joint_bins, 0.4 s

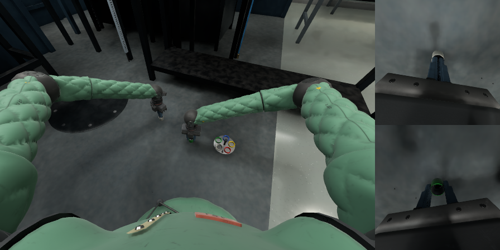R joints 74 27 -114 102 -113 64 -87, 634 -25 28, 0 0 -100, -17 -99 0, 30. L joints 78 34 -112 82 82 -60 12, 819 192 49, 0 0 -100, -65 -76 0, 3. Torso joints 73. Base. Head 0 52. Camera 129 0 827, 61 0 -79, 0 -100 0

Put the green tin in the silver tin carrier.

137 141 130 143 133 133 124 60 128 128 128 128 128 128 128 16 128 128 128 128 128 128
